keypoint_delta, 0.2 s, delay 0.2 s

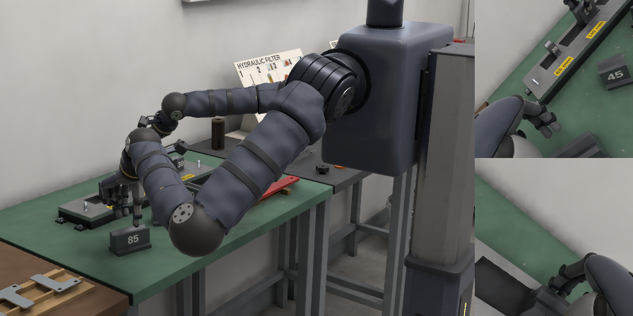R -247 624 1813, -1 100 1, -80 -1 59, 24, tips 15 27 124, 24 66 126, 6 66 125, -10 42 56, -22 42 51. L -233 609 1454, 0 100 0, 59 0 -81, 48, tips 15 -15 124, 24 -79 126, 6 -79 126, -10 -40 66, -21 -39 60. Base. Camera 689, 0 31 95, 100 -1 0

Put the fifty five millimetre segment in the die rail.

R501503501489500509513501492t504533487i498481494m500484493r500500500l500500500 L501499500497501503502501496t500500500i500499500m500499500r500500500l500500500 B500500500
